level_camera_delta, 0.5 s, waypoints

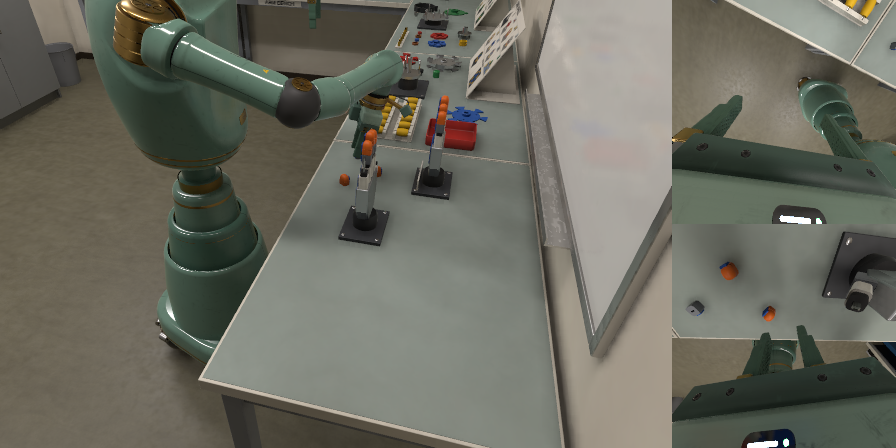R 54 585 1065, -26 97 -2, 6 -1 -100, 36. L -66 407 1579, 0 100 0, -9 0 -100, 110. Base. Camera 711, 0 61 79, 100 0 0

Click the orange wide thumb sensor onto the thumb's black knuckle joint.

R487532518498565483500 L500500500 B500500500
